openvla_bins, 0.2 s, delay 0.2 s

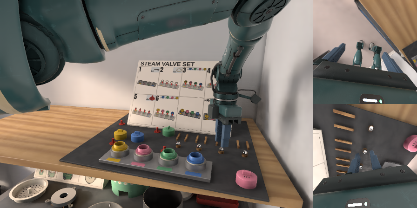R 201 112 624, 1 97 26, 15 26 -95, 29. L -595 -43 501, 1 97 26, 96 -8 27, 110. Base. Camera 1141, -1 -97 -26

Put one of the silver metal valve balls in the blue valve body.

128 133 129 128 128 128 52 128 128 128 128 128 128 255 128 128 128
